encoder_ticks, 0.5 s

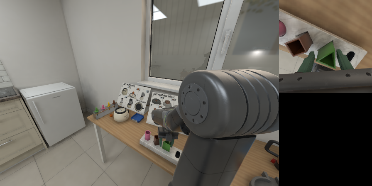R joints -41 12 109 0 59 10, 347 164 76, 0 0 -100, 51 -86 0, 55. Torso joints 255. Base. Camera -94 55 595, 76 54 -37, 58 -81 0
1579,2183,3286,2046,2721,2165,55,255,0,0,2048

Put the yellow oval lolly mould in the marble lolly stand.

1584,2155,3255,2046,2782,2160,55,255,0,0,2048
